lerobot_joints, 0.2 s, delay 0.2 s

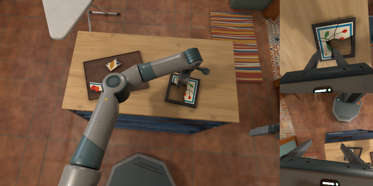R joints -25 135 29 116 126 -70 41, 497 -341 1136, 0 0 -100, 0 100 0, 128. L joints 78 9 -79 64 75 -93 149, 720 19 888, 0 0 -100, -100 -9 0, 55. Torso joints 706. Camera 304 103 1831, 28 10 -95, 33 -94 0
{"right_j1.pos": -25.2, "right_j2.pos": 135.1, "right_j3.pos": 28.6, "right_j4.pos": 115.9, "right_j5.pos": 125.5, "right_j6.pos": -70.0, "right_j7.pos": 40.8, "right_grip.pos": 100, "left_j1.pos": 78.3, "left_j2.pos": 8.8, "left_j3.pos": -79.1, "left_j4.pos": 64.0, "left_j5.pos": 75.5, "left_j6.pos": -92.8, "left_j7.pos": 148.7, "left_grip.pos": 43, "t1.pos": 705.9}

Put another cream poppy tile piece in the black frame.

{"right_j1.pos": -25.1, "right_j2.pos": 135.1, "right_j3.pos": 28.6, "right_j4.pos": 115.9, "right_j5.pos": 125.5, "right_j6.pos": -70.0, "right_j7.pos": 40.7, "right_grip.pos": 100, "left_j1.pos": 79.2, "left_j2.pos": 9.0, "left_j3.pos": -78.5, "left_j4.pos": 64.5, "left_j5.pos": 76.0, "left_j6.pos": -94.0, "left_j7.pos": 148.9, "left_grip.pos": 43, "t1.pos": 706.0}
